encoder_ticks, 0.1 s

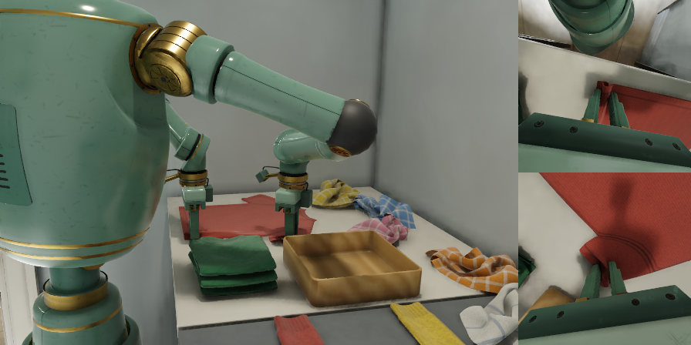R joints 44 67 -67 117 87 -90 158, 355 -324 815, 0 0 -100, 99 14 0, 17. L joints 82 -14 -116 95 97 -83 91, 258 -112 814, 0 0 -100, 74 67 0, 17. Torso joints 340. Base. Camera -595 -769 1222, 85 48 -24, 49 -87 1
2548,2810,1283,3380,3040,1024,3850,17,2977,1892,729,3124,3146,1107,3079,17,340,0,0,2048

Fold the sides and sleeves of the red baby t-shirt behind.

2549,2803,1283,3372,3037,1023,3849,15,2976,1897,727,3125,3142,1109,3076,15,340,0,0,2048
